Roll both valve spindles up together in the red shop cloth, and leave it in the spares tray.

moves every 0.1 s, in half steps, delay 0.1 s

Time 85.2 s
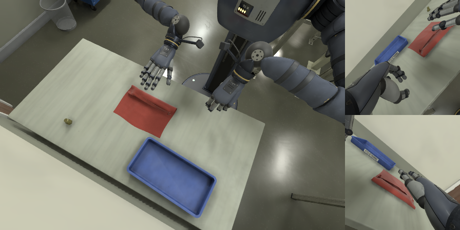C569 R494651345480591464456459420042t575591578i527644597m505653602r483645597l460622587e468629449 L546645317500600500568500574025t515473624i524433625m507433626r490460566l479461560e629595287

Rt519487490
Rt515487492l500503497
Rt516482492l500500499
Rt516479492
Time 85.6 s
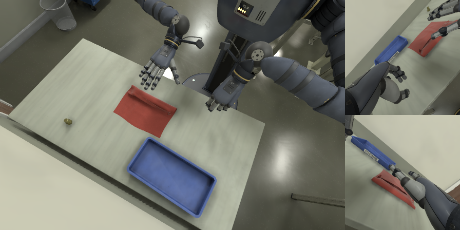C569 R494651345480591464456459420058t598575566i527644597m505653602r483645597l460624584e468629449 L546645317501600500568500574025t515473624i524433625m507433626r490460566l479461560e629595287

Rt514478491l499502497
Rt511479491l499503497
Rt509480491
Rt506483492l500501498
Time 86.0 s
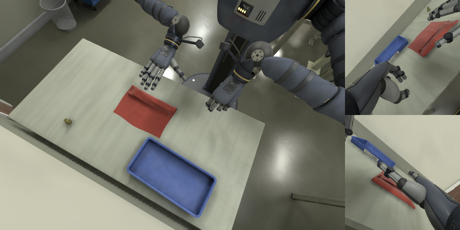C569 R494651345480591464456459420085t616549555i527644597m505653602r483645597l460624584e468629449 L546645317501600500568500574025t515473624i524433625m507433626r490460566l479461560e629595287

Rt505482491l500499501
R502502498t504478489
R505520493498502498500t503475488
R507540486494502499500t501476488
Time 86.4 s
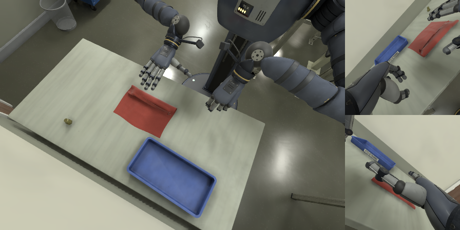C569 R494652345480591464456459420096t623524543i527644597m505653602r483645597l460624584e469631448 L546645317500600500568500574025t515473624i524433625m507433626r490460566l479461560e629595287

R511552483492500500500
R513556483491500498500t499492496e519526504
R511554485491500498500
R510550488494500499500
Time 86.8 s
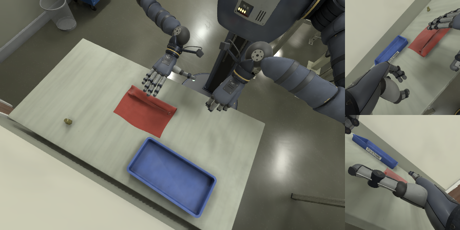C569 R496663341481589459455455423096t623505534i527644597m505653602r483645597l460623585e474636449 L546645317501600500568500574025t515473624i524433625m507433626r490460566l479461560e629595287

R507544494
R505536497
R502528500
R502524500
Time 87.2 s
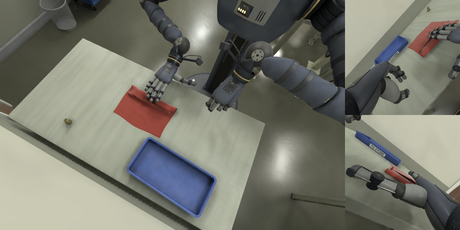C569 R498672339481588457455453424096t622504534i527644597m505653602r483645597l460623585e477640450 L546645317500600500568500574025t515473624i524433625m507433626r490460566l479461560e629595287

R502520500
R500514500
hold
hold
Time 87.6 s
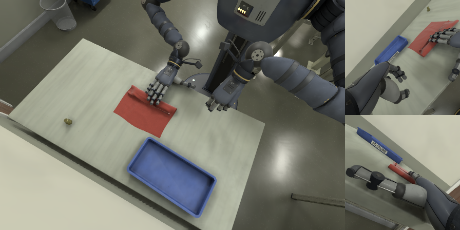C569 R498676339481588457455453424096t622504534i527644597m505653602r483646597l460623585e479641450 L546645317500600500568500574025t515473624i524433625m507433626r490460566l479461560e629595287

hold
hold
R500502500
R500504500
R500504498
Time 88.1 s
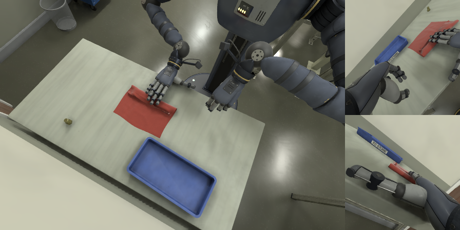C569 R498676339481588457455453424096t622504534i527644597m505653602r483646596l460623585e479641450 L546645317500600500568500574025t515473624i524433625m507433626r490460566l479461560e629595287

R499504496
R496502493
R493500489
R493500485
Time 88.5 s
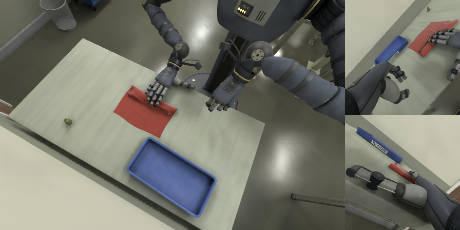C569 R497676338481588457455453424096t622504534i527644596m505653602r483646596l459624584e479641449 L546645317500600500568500574025t515473624i524433625m507433626r490460566l479461560e629595287

R492502483l501499501
R490502484
R490502484e491496488
R490502484
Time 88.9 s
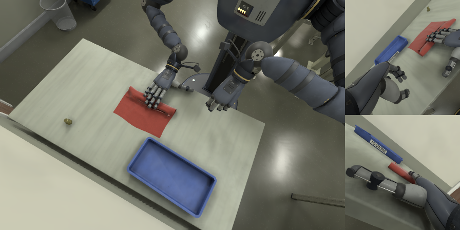C569 R495676334481588457455453424096t622504534i527644597m505653602r483645597l460624583e478642446 L546645317500600500568500574025t515473624i524433625m507433626r490460566l479461560e629595287

R490500484
R493500485
R493500487
R494500493
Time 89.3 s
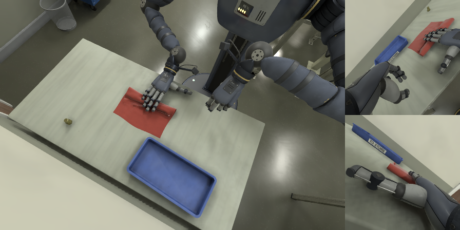C569 R494676331481588457455453424096t622504534i527644597m505653602r483645597l460624584e478642444 L546645317500600500568500574025t515473624i524433625m507433626r490460566l479461560e629595287

R497500497
R498500498
hold
hold
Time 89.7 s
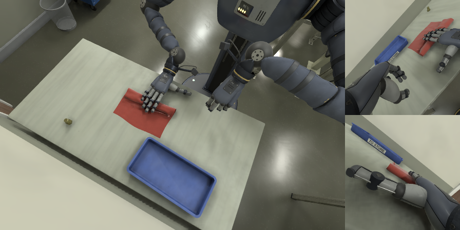C569 R493676331481588457455453424096t622504534i527644597m505653602r483645597l461624584e478642444 L546645317500600500568500574025t515473624i524433625m507433626r490460566l479461560e629595287

hold
R502500502
R503500505
R507502511
R507502513
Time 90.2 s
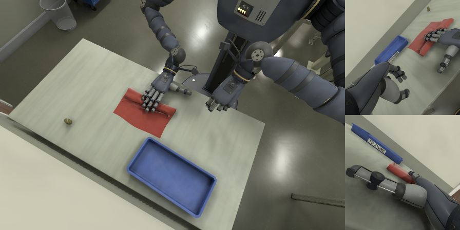C569 R494676332481588457455453424096t622504534i527644597m505653602r483645597l461623585e478642444 L546645317501600500568500574025t515473624i524433625m507433626r490460566l479461560e629595287

R509500514
R510500516
R508500517
R508502517
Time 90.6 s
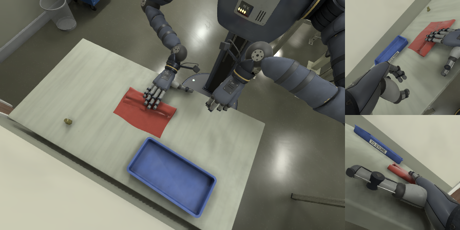C569 R496676335481588457455453424096t622504534i527644597m505653602r483646596l461624584e478641447 L546645317500600500568500574025t515473624i524433625m507433626r490460566l479461560e629595287

R507500513
R507496511
R507488513
R509480514
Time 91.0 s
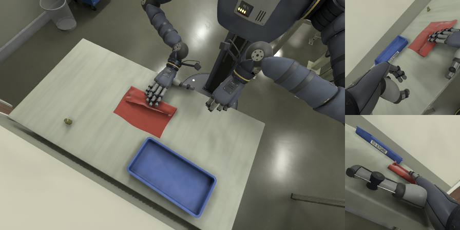C569 R497675338481588457455453424096t622504534i527644597m505653602r483645597l461623585e478641449 L546645317501600500568500574025t515473624i524433625m507433626r490460566l479461560e629595287

R512480518
R515484523e495490513
R516492525e497492515
R515498523e502496516
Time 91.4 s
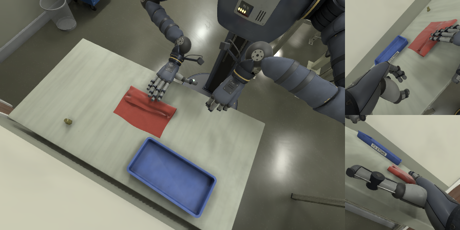C569 R500671343481588457455453424096t622504534i527644597m505653602r483645597l461623585e478639452 L546645317500600500568500574025t515473624i524433625m507433626r490460566l479461560e629595287

R511500514
hold
hold
hold
R497500486
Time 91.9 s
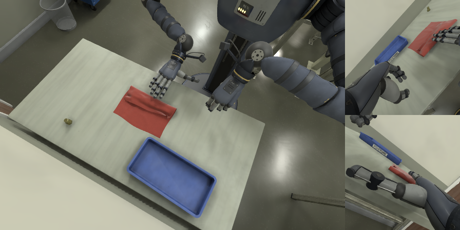C569 R502672345481588457455453424096t622504534i527644597m505653602r483645597l461623585e478639453 L546645317500600500568500574025t515473624i524433625m507433626r490460566l479461560e629595287

R494500471
R490500457
R491502449
R490508453
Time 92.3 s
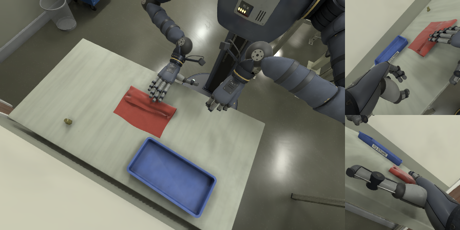C569 R500672338481588457455453424096t622504534i527644597m505653602r483645597l461623585e479642446 L546645317501600500568500574025t515473624i524433625m507433626r490460566l479461560e629595287

R488514464498500500500
R491516477
R495516489e498502492
R500514500
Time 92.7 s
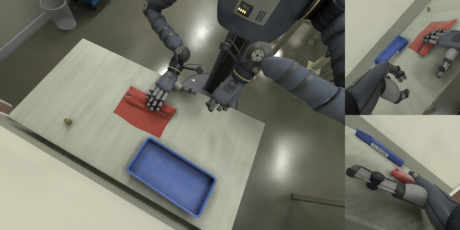C569 R498675330481588456455453424096t622504534i527644597m505653602r483645597l461623585e480644442 L546645317501600500568500574025t515473624i524433625m507433626r490460566l479461560e629595287

R501512506
R507506511
R509502514
R510500518
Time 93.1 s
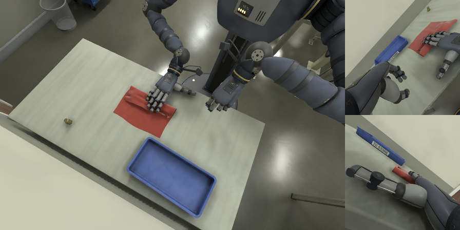C569 R499677332481588456455453424096t622504534i527644597m505653602r482645597l460624584e480644444 L546645317500600500568500574025t515473624i524433625m507433626r490460566l479461560e629595287

R511502520
R511502520
R511500520
R511500522
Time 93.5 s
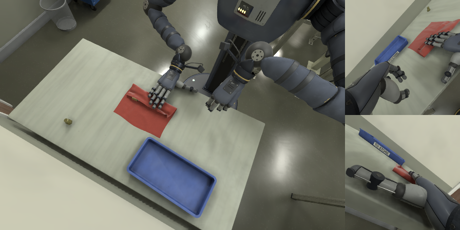C569 R501676336481588456456452424096t622504534i527644597m505654601r482645597l461624583e481644447 L546645317500600500568500574025t515473624i524433625m507433626r490460566l479461560e629595287

R511500522
R511502520
R510500518
R510500516
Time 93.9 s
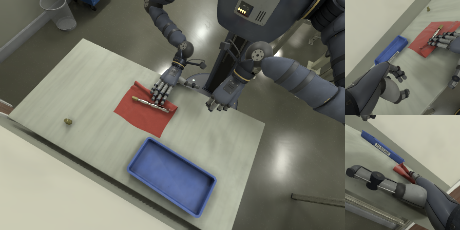C569 R503676341481588456455453424096t622504534i527644597m505654602r482645597l461624583e482644451 L546645317500600500568500574025t515473624i524433625m507433626r490460566l479461560e629595287

R507498515
R507496511
R504492507
R503484503
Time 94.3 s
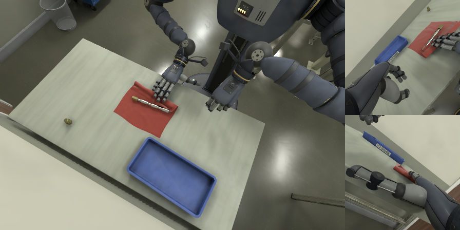C569 R505676343481588456455453424096t622504534i527644597m505654602r482645597l461623585e482643452 L546645317500600500568500574025t515473624i524433625m507433626r490460566l479461560e629595287

R500476502e489492494
R500474502
R502476500
R502484500
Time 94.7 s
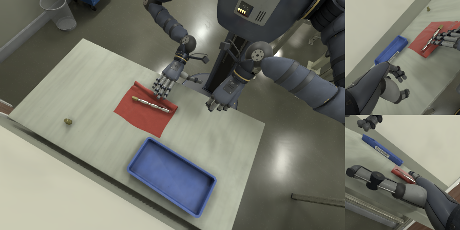C569 R505671344481588456455453424096t622504534i527644597m505654602r482645597l461623585e480642451 L546645317501600500568500574025t515473624i524433625m507433626r490460566l479461560e629595287

hold
hold
hold
R479478488506496501500 L480502492
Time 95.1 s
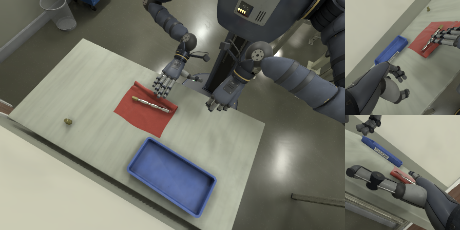C569 R505669344481588456455453424096t622504534i527644597m505654602r482645597l461623585e480642451 L546645317500600500568500574025t515473624i524433625m507433626r490460566l479461560e629595287

R456454475515492501500 L457504483
R438446469518488498500 L441504476498500502500
R429448467520486498500 L437504475
R420450464520484498500 L437504475498500502500
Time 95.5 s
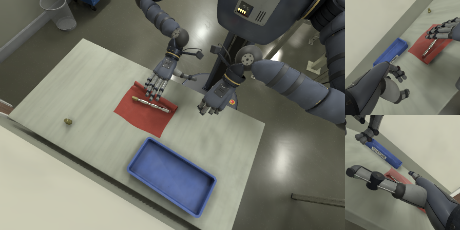C569 R493659338485593467462463415096t622504534i527644597m505654602r483645597l461623585e469632445 L535646313500600500568500574025t515473624i524433625m507433626r490460566l479461560e621596287

R415454466521482495500 L437506475
R411462467521480493500 L437506475498500502500
R409470467519480492500 L439504475
R413480470516480490500 L443502476498500502500
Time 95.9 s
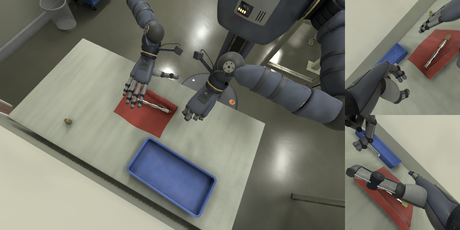C569 R474651331492598480474479406096t622504534i527644597m505654602r483645597l461623585e460617440 L521647307499600499568501574025t515473624i524433625m507433626r490460566l479461560e612596289

R425488476514482491500 L452502478
R456494485e491480486 L473502488498500502500
R487498495502496500500
hold
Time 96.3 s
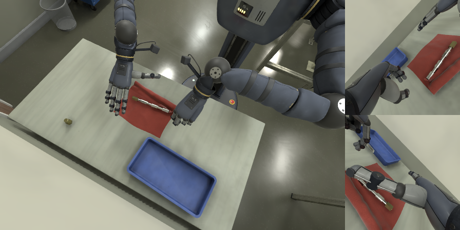C569 R463649327498599486481486403096t622504534i527644597m505654602r483645597l461623585e457613437 L514647304498600498568502573025t515473624i524433625m507433626r490460566l479461560e607596290

hold
R502500502
L500500498
Rt500498504i500498502
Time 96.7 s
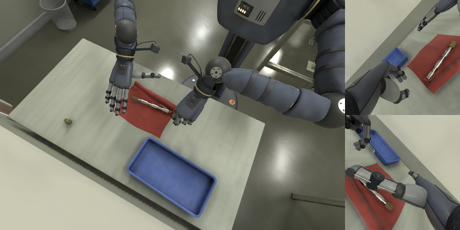C569 R463649327497599486482486403096t622504534i527644597m505654602r483645597l461623585e457613437 L514647304498600498568503573025t515473624i524433625m507433626r490460566l479461560e607596290

Rt490489531i499490511m500493507r500491509l500498502
Rt469480557i499482517m501480516r502452524l501482514
Rt441481568i498473520m502464520r505409504l511439515
Rt416493555i498474516m502464515r507412464l517422485
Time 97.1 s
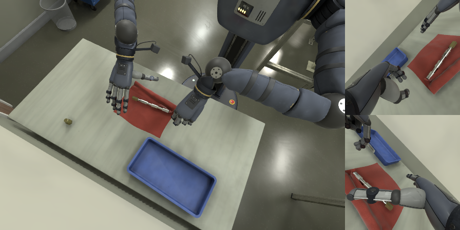C569 R463649327497599486482486403096t592484592i525625614m506632618r484590620l465597602e457613437 L515647304498600498568503573025t515473624i524433625m507433626r490460566l479461560e607596290

Rt429503531i498482510r506450447l513443461
Ri499490504m500489502l511479465
hold
Rt491502500r500500496l501500494
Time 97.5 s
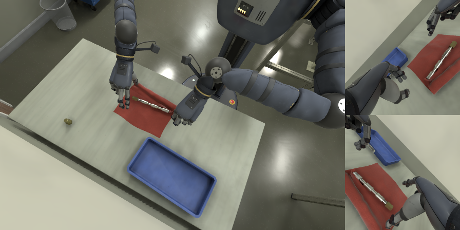C569 R463649327497599486482486403096t521487623i523603625m506607625r490540568l478538564e457613437 L515647304498600498568503573025t515473624i524433625m507433626r490460566l479461560e607596290

R492500493502498500500t494509501i500493500m500491500 L483500498t500505500i500495500m500495499
R478502482506492499500t496512501i500491500m500487500r500500499 L454502494498500500500
R467504472510488498500t499515501i500491499m500488500 L432506490m500496500
R464508469510488498500t499511500i501490499m500487500 L426510490498500502500
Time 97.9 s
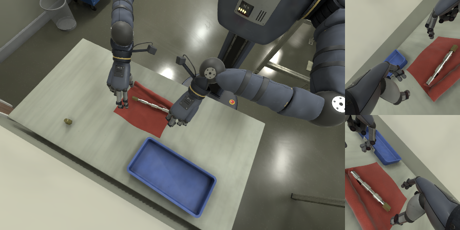C569 R460650324499600490487490401079t515500624i523593626m506595625r490540566l478539560e457613432 L506648302498600497568503573034t515478624i524428625m507428625r490460566l479461560e600596292

R469510472508490498500t500509500i501489500m500488500 L432512488
R476512477504494499500t500512500i500487500m500488500 L442516488
R482516482502498502500t500513500i500487500m500488500 L450520488
R485522487t500511500i500493500m500489500 L459526489
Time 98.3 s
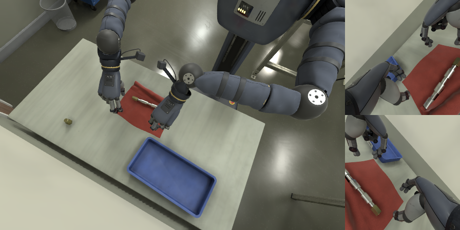C569 R454653319500600495491495401049t515514624i524577625m506580625r490540566l478539560e458614425 L493651300497600497568504573035t515478624i524428625m507428625r490460566l479461560e589598298

R490524490500500500500t500503500i500495500m500495500 L469530488
R494524493t500502500i500497500m500496500 L479534490
R499518496t500503500m500498500 L490526492
Rt500506499i500497499m500496499r500500499l501500499 L497512497
